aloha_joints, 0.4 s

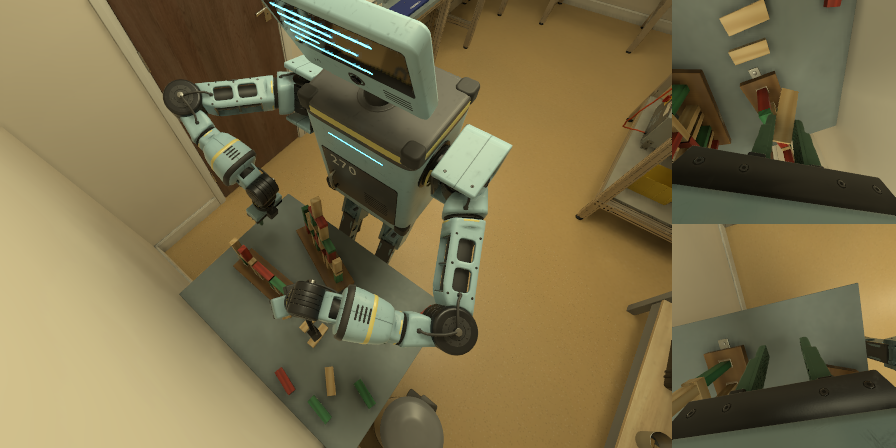R joints 111 41 -127 133 -105 77 2, 294 -235 111, 0 -25 -97, -100 -2 0, 44. L joints 77 32 -71 101 -102 74 124, 468 56 175, 9 -43 -90, 86 -43 29, 24. Torso joints 507. Base. Camera 534 324 1009, -36 -34 -87, -65 76 -3
[1.342, 0.564, -1.238, 1.763, -1.774, 1.297, 2.162, 0.22, 1.931, 0.724, -2.216, 2.323, -1.830, 1.349, 0.027, 0.40, 0.507, 0.000, 0.000, 0.000]

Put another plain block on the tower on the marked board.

[1.227, 0.375, -1.147, 1.712, -1.744, 1.137, 2.601, 0.14, 1.931, 0.724, -2.216, 2.322, -1.830, 1.349, 0.026, 0.40, 0.507, 0.000, 0.000, 0.000]
